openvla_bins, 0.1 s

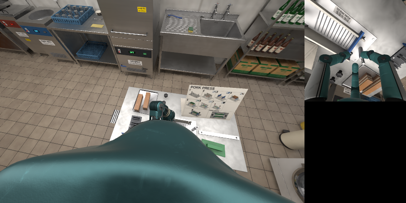R 98 145 758, 1 48 88, -100 -7 5, 32, tips 0 -25 153, 21 12 152, -21 12 152. Base. Camera 866, 0 -48 -88

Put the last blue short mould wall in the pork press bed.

122 126 125 129 122 115 56 128 128 128 128 128 128 128 128 128 128 128 128
